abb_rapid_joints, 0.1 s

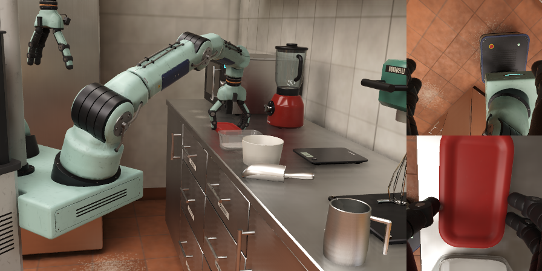R joints -6 65 -6 39 -30 81 26, 832 -164 56, 15 15 -98, 71 -71 0, 91, tips 0 -58 176, 15 55 178, -15 55 178. L joints -35 -16 -19 119 -55 101 81, 342 295 299, 0 0 -100, 0 -100 0, 152, tips 0 92 177, 15 -91 178, -15 -91 178. Torso joints 521. Camera -733 -995 447, 83 50 -24, 53 -85 4
T_ROB_R: MoveAbsJ [-6.0,65.0,-5.9,39.0,-30.2,81.1,26.4], vmax, fine, tool0;
T_ROB_R: g_MoveTo 91.1;
T_ROB_R: Set_thumb [0.0,-58.4,176.5];
T_ROB_R: Set_index [15.2,55.1,178.1];
T_ROB_R: Set_middle [-15.2,55.4,177.9];
T_ROB_L: MoveAbsJ [-34.9,-16.0,-18.5,118.6,-55.3,100.5,80.5], vmax, fine, tool0;
T_ROB_L: g_MoveTo 152.3;
T_ROB_L: Set_thumb [0.0,92.0,176.6];
T_ROB_L: Set_index [15.2,-90.6,178.0];
T_ROB_L: Set_middle [-15.2,-90.6,178.0];
Set_torso [521.0];

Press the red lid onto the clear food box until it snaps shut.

T_ROB_R: MoveAbsJ [-7.8,61.2,-7.3,40.4,-31.0,84.7,27.9], vmax, fine, tool0;
T_ROB_R: g_MoveTo 76.3;
T_ROB_R: Set_thumb [0.0,-33.5,174.1];
T_ROB_R: Set_index [15.2,35.6,176.2];
T_ROB_R: Set_middle [-15.2,32.4,175.9];
T_ROB_L: MoveAbsJ [-34.9,-16.0,-18.5,118.7,-55.3,100.5,80.6], vmax, fine, tool0;
